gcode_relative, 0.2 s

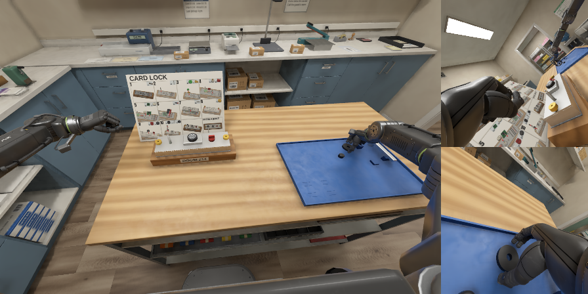R 560 -648 22, 0 0 -100, 83 -56 0, 57, tips 12 5 105, 19 74 106, 5 74 106, -8 34 55, -17 32 50. L 597 319 171, 29 -62 -73, -24 69 -68, 0, tips 29 -54 85, 17 -35 54, 4 -34 54, -8 -32 49, -19 -32 46. Base. Head -5 48. Camera 133 -7 551, 66 -6 -75, -9 -100 0

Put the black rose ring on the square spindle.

T1 G91 G1 X0.4 Y-0.7 Z-2.1 A0.0 B0.0 C0.0 S57.0
